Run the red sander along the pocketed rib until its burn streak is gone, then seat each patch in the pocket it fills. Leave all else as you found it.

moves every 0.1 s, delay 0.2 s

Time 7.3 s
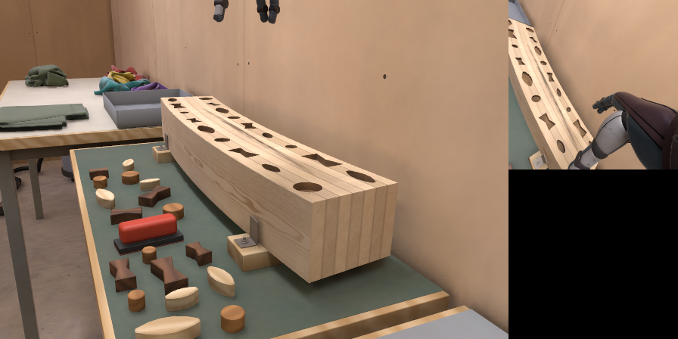C518 R495501421501600500568500573081t513491604i520586605m505587605r491534556l482533550e436484361

R477533505500482500500t500504500i500499500m500498500
R474535505500481500500t501519499i500492500m500490499r500500498l500500498
R474535505500481500500t500507500i500498500m500497500r500500499l500500499
R474535506500481500500t501522497i499489499m500489498r500500498l500500498e484515501
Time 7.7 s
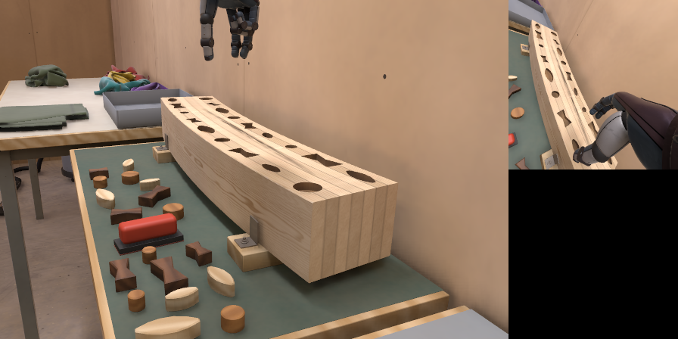C518 R487515422501600500551500586058t513504605i520574606m505575605r491534556l482533550e428488359

R475534506500482500500t499495500i500501500m500500501r500500501l500500501
R475533505500482500500m500501500
R475533504500481500500
R476534503500481501500
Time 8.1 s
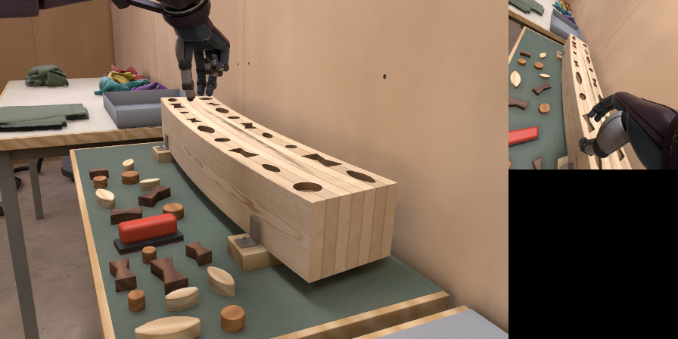C518 R477530425501600500526499597038t513517604i519567605m505568605r492534555l482533549e422493359

R476535503500481501500
R477535503500481500500
R479536505500481500500
R481538506500481500500
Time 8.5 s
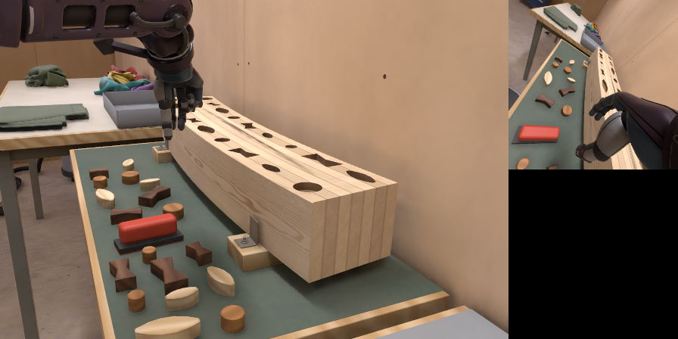C518 R467544426500600501499499600049t512509604i520570606m505571605r492534556l482533550e419496360

R483539505500481500500
R485539504500481500500
R489535503500483500500
R492531502499486500500e513507510
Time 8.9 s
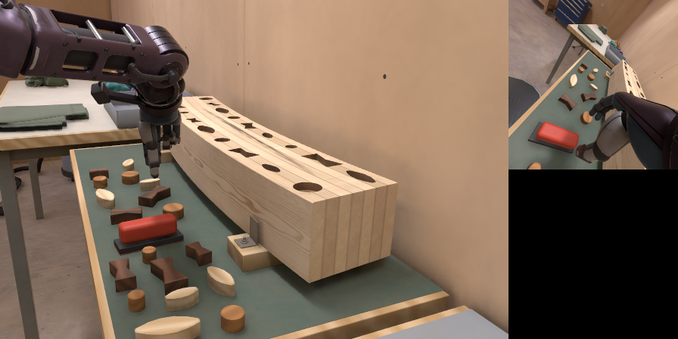C518 R459560428500600501472499596049t512508604i520570606m505571605r492534556l482533550e422500363

R495525502499490500500e510505508
R498519501500494500500
R499511501
R499505501
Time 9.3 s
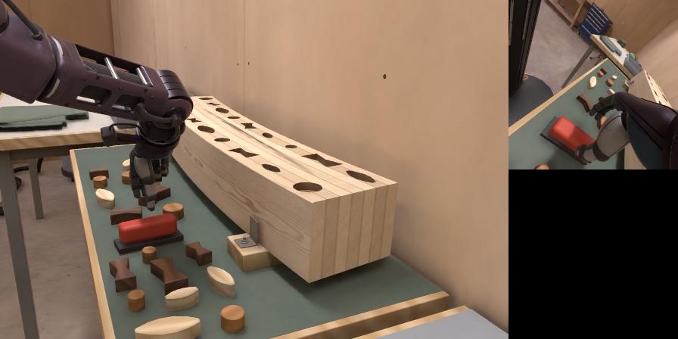C518 R456573429500600501455499589050t512508604i520570606m505571605r492534556l482533550e426503367

hold
hold
hold
hold
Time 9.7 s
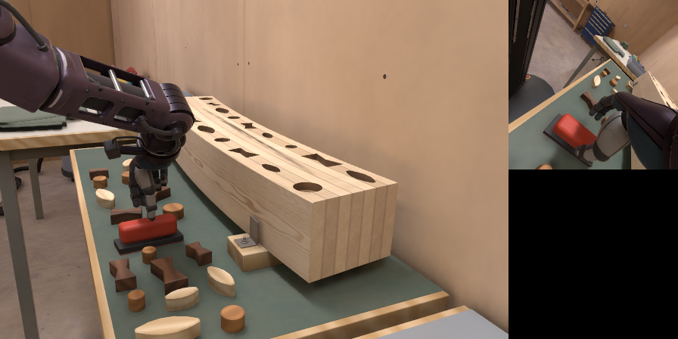C518 R456575429500600501454499589050t512508604i520570606m505571605r492534556l482533550e426504368

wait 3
R501511501t500513500i500489500m500488500
R502521500499500499500
R501522500t500512500i500488500m500488500
R499516500t501503499i500497499m500498499
R499509500t502516496i499492498m500493498r500500498l501500499
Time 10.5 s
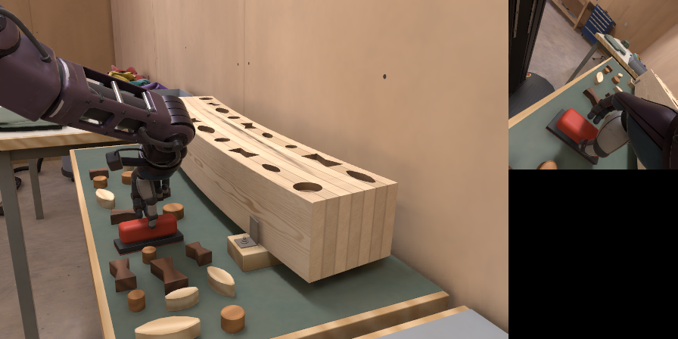C518 R457582429500600500454500589029t512518605i520560606m505560605r492534556l482533550e425507371

Rt504532487i498485495m499486494l501500498
Rt505540481i498480493m499481492r500500497
R500501501t505538481i498480493l501500498
Rt505539481i498478493m500480492r500500498l500500498
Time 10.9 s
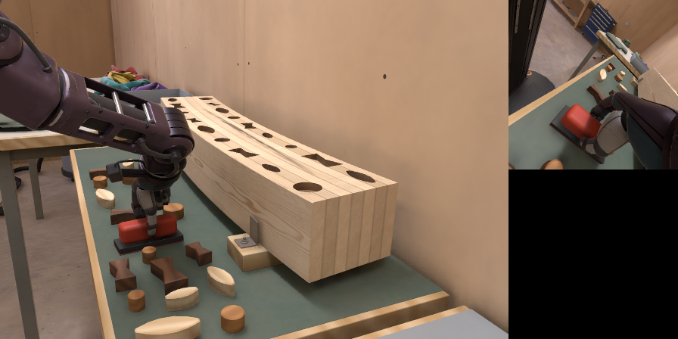C518 R456584429501600500454500589026t512521604i520559605m505560604r492534553l482533548e425508371

Rr500500498
Rr500500498l500500498
R499500501t505539480r500500498
R499495501
R500488501t505538481i497479493r500500498l500501498
R500475501
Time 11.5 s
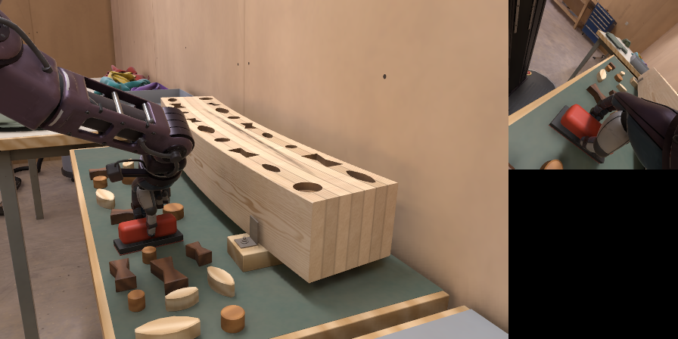C518 R456583429501600500454500589026t512521604i520559605m507560605r492533550l482533546e425508371

R499468502t506536482i497480493m498481492r500501498
R499476502t506535483i498481493l500501499
Rt506535484i498481494m498482493l500501499
Rr500501499
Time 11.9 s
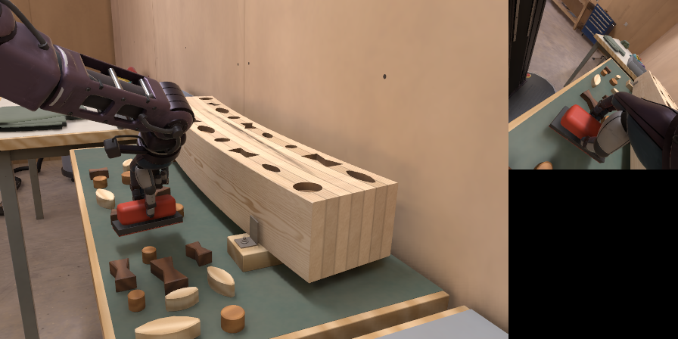C518 R456573429501600500454500589026t512521604i520559605m506559605r492534548l482534544e426503367

hold
R500497501
R500487501500502500500t504534485m499483493r500501499
R501476502500505500500
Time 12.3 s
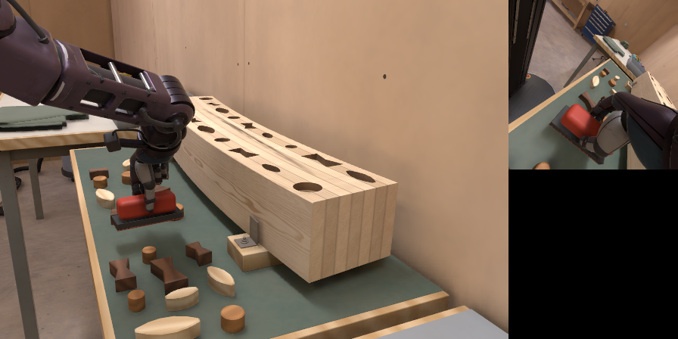C518 R456572429501600500454500589026t513521604i520559605m505559605r492535547l482535543e426502367

R503470503500511500500
R506470504500516500500
R509472506500519500500
R513473508500520500500
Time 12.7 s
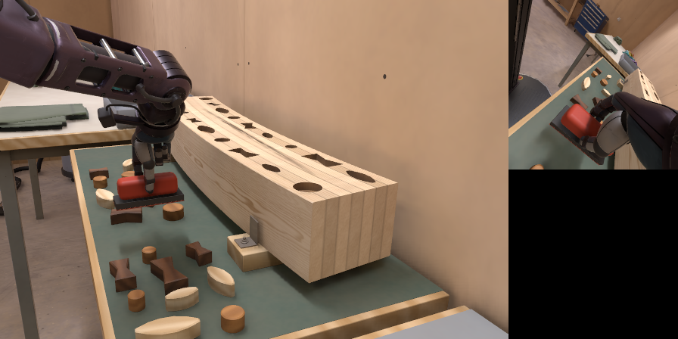C518 R458561430501600500467500594026t513521604i520559605m505559605r492536547l482535543e424498363

R516474510500520500500
R517475511500520500500
R519476511500520500500
R521478511500520500500
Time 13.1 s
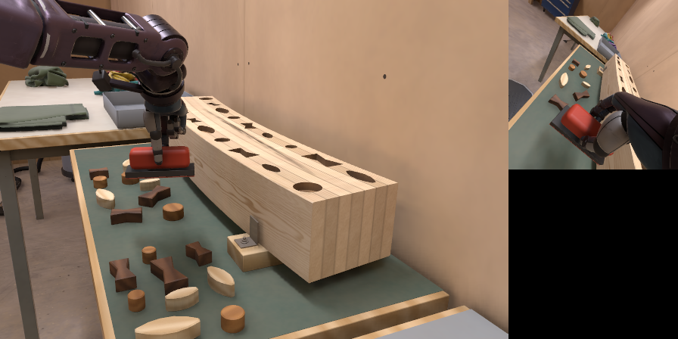C518 R465549433501600500499500600026t513521604i520559605m505559605r492536547l482535543e423496362

R523480512500520500500
R524483513500520500500
R524484514500521500500t503534485i498481494
R524485515500521499500
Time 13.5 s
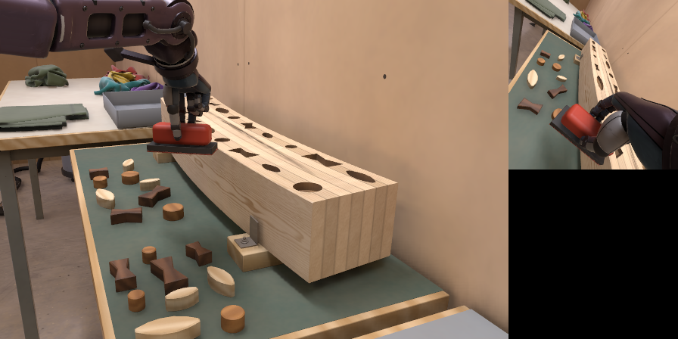C518 R475541437500600500528500596026t513521604i520559605m505559605r492536547l482535543e427498364

R525487515500520499500
R526489515500520500500
R527491515501520500500e516512519
R527494515501520499500e516511520
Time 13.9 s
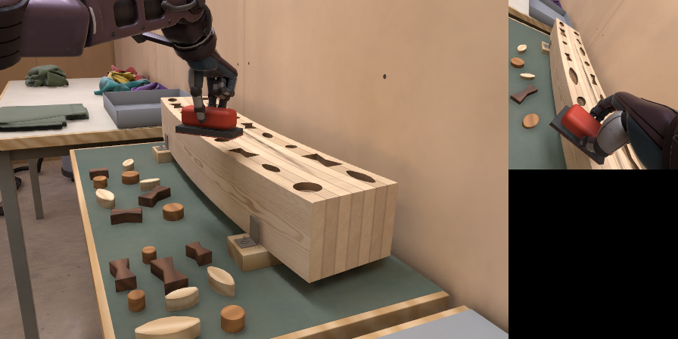C518 R484537441500600499551500586026t512521604i520559605m505559605r492536547l482535543e434501369

R527498515500520500500e521502517
R528500515500521500500e523499518
R528504515500521499500e521502521
R526508515500520499500e519503521
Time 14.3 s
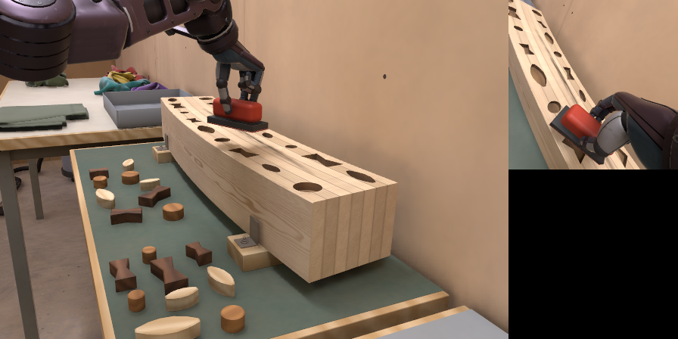C518 R496536447500600500574500567026t512521604i520559605m505559605r492536547l482535543e442503377

R521513512500518500500e512507520
R515517508500516500500e503513520
R508518506500512499500e497515516
R504517504500507499500
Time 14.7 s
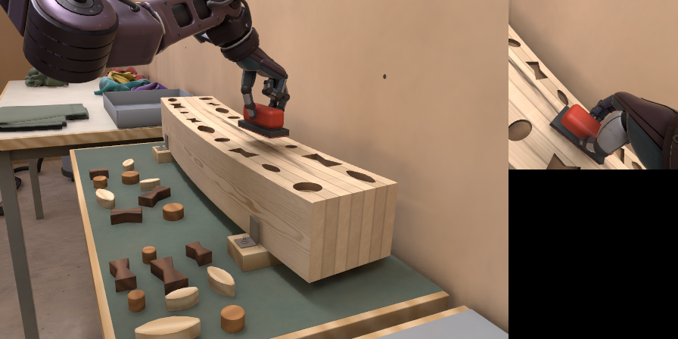C518 R505541451500600500589500545026t512521604i520559605m505559605r492536547l482535543e447506386

R501514502t502533485
R499512500500501500500
R499506500
hold
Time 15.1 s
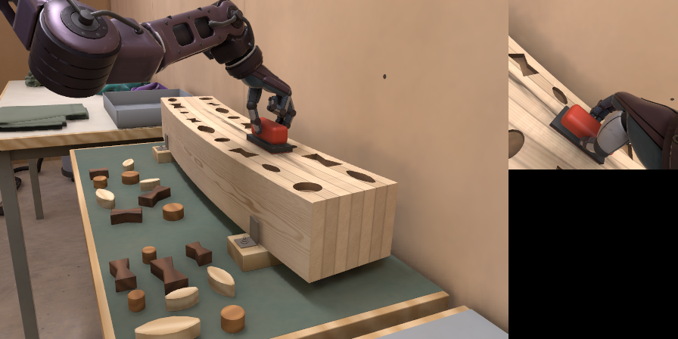C518 R507547452501600500592499539026t512521604i520559605m505559605r492536547l482535543e446510389

R499505500t504535484i498480493m500482493
hold
R499504498t504536483
R503504491
R508505480
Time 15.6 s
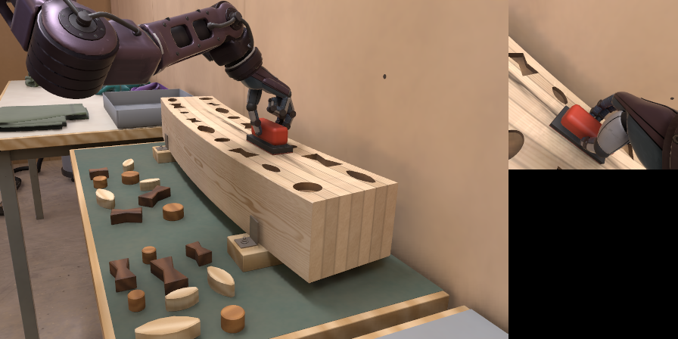C518 R507547452501600500592499538026t512521604i521558605m505559605r492536547l482535543e446510389

R513506468
R516507460
R518507455
R519506452t506536484
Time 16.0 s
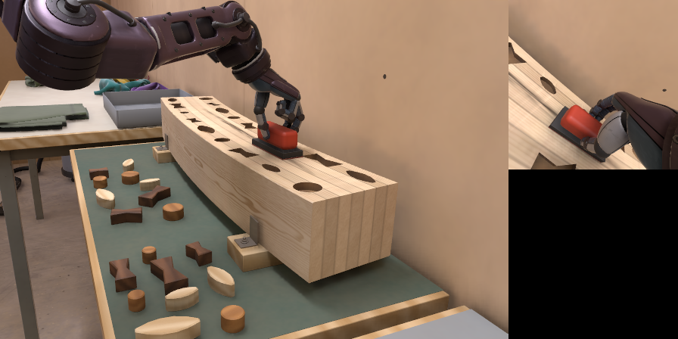C518 R512547441501600501592499539025t511521604i521558605m506559605r492536547l482535543e445505382

R520506451
R521507451
R521506453
R519505456
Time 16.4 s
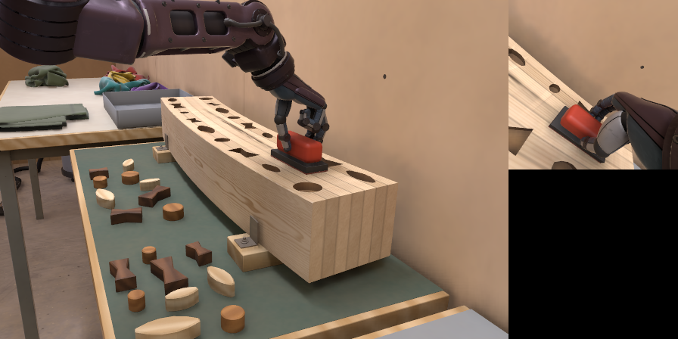C518 R520547422501600501592499539026t512521604i521558605m506559605r492536547l482535543e444497374

R515505463
R509505473
R500505495
R490505516
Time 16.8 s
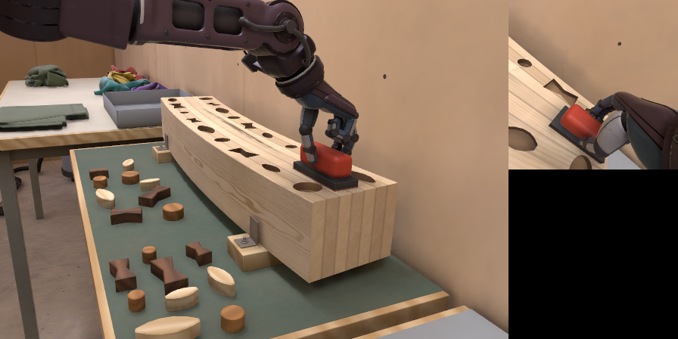C518 R526547406501600500592499539026t512520604i521558605m506559605r492536547l482535543e445493371

R483505534
R479505545
R477504550
R476504553
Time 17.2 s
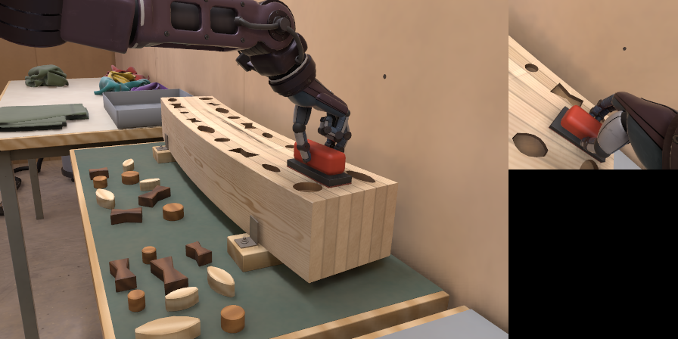C518 R521547417501600500592499538025t510521604i521558605m506559605r492536547l482535543e444496373

R475504553t507536484
R475504553
R476504553
R476504554
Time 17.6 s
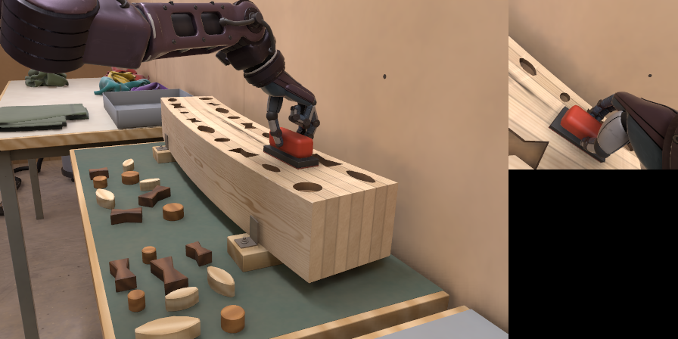C518 R511547441501600500592499538026t511520604i521558605m506559605r492536547l482535543e445503380

R476503554
R476503554
R475503554t508536484
R475503552e506511536
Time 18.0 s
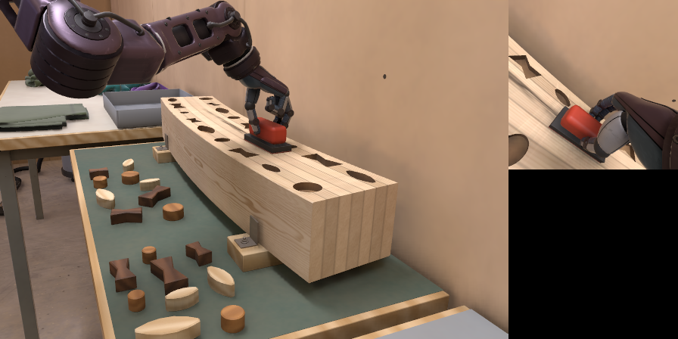C518 R504547460501600500592499538026t511520604i521558605m506559605r492536547l482535543e447512394

R475503553e509506536
R475503554e521493534
R475503555e534477532
R477504553e539466535
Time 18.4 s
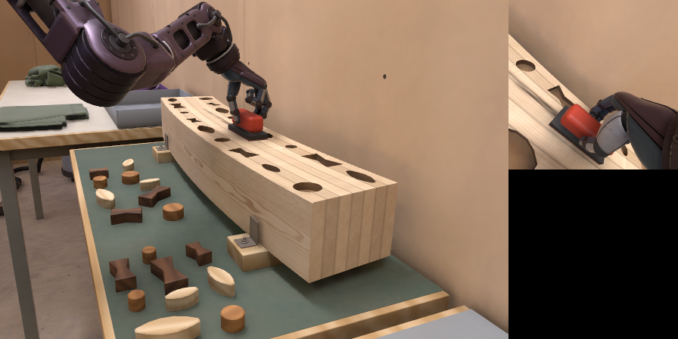C518 R494547481501600500592499538026t513520604i521558605m506559605r492536547l482535543e452514410

R478504550e533466541
R478505549e523471546
R477504549e513476550
R476504550e504482552
